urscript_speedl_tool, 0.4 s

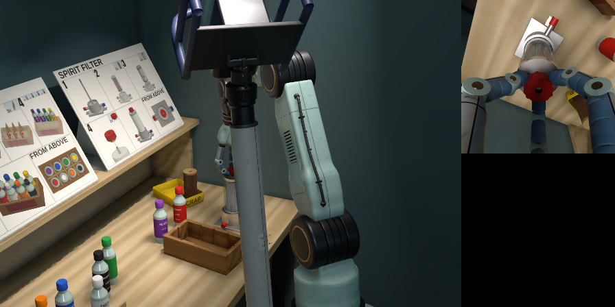R 4 691 1537, 0 100 -1, -90 0 43, 27, tips 0 -21 146, 19 11 146, -18 12 146. Base. Camera 871, 0 38 92, 100 1 0

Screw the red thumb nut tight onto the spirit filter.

speedl(in_tool([-0.001, 0.001, 0.001, 0.00, -0.01, 2.06]), a=5)
rq_move(233)
set_thumb([0.000, 0.000, 0.000])
set_index([-0.003, -0.001, -0.003])
set_middle([-0.001, -0.003, -0.001])
set_base([0.000, 0.000, 0.000])
